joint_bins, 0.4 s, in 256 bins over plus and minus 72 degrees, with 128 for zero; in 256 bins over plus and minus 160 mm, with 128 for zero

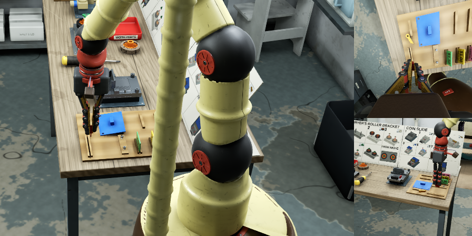R joints -9 9 32 105 0 34 36, 505 77 90, 0 0 -100, -45 -89 0, 5. Torso joints 254. Base. Camera -681 656 1113, 65 -48 -60, -53 -84 10

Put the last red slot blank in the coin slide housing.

134 135 124 118 127 136 150 0 128 128 128 128
